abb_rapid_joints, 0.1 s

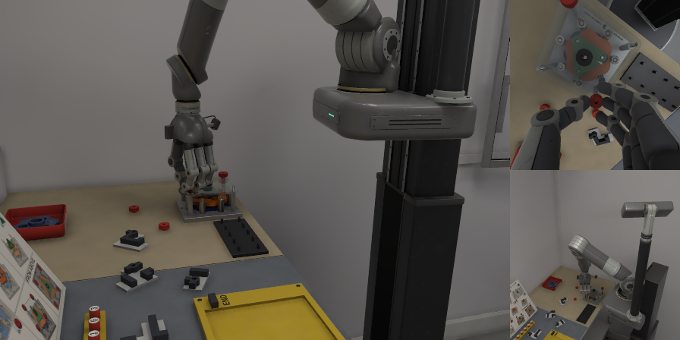R joints -33 50 -51 127 58 46 153, 466 -85 98, 0 0 -100, -59 81 0, 19, tips 0 -20 176, 30 12 176, 0 22 179, -30 12 176. Torso joints 874. Base. Camera 500 1081 467, -16 -95 -28, -99 16 2
MoveAbsJ [-33.0,50.0,-50.9,126.9,57.6,45.9,152.6], vmax, fine, tool0;
g_MoveTo 18.6;
Set_thumb [0.0,-19.9,175.7];
Set_index [30.3,12.1,176.3];
Set_middle [0.0,22.1,178.7];
Set_ring [-30.3,12.4,176.2];
Set_torso [873.8];
Set_base [0.0,0.0,0.0];

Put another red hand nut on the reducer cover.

MoveAbsJ [-32.8,50.0,-50.6,126.8,57.6,45.7,151.7], vmax, fine, tool0;
g_MoveTo 3.9;
Set_thumb [0.0,-16.9,174.7];
Set_index [30.3,11.9,176.4];
Set_middle [0.0,18.1,177.7];
Set_ring [-30.3,12.2,176.3];
Set_base [0.2,-0.1,0.0];
